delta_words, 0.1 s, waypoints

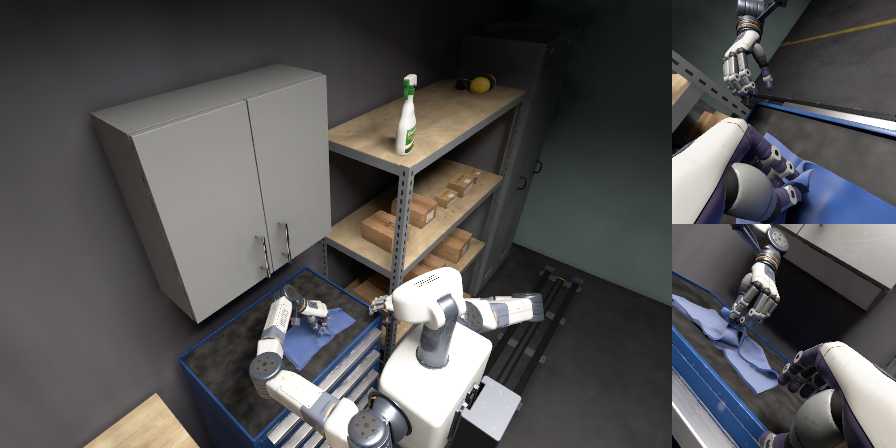R 145 1200 1021, -61 78 14, -76 -63 18, 51, tips 15 14 125, 21 80 126, 4 80 126, -12 80 121, -27 82 109. L -84 1184 959, 7 100 2, -97 7 -24, 2, tips 15 -34 125, 22 -52 126, 1 -51 126, -13 -47 121, -28 -49 109. Base. Camera 1252, -1 59 81, 100 2 0

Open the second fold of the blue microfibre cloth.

R near 1 open 1t500500500i500501499m500501500l500500500 L right 1 up 6 away 7 tipaway 0 close 2t505461481i496523489m503511494r500499500l500500500 B500499500
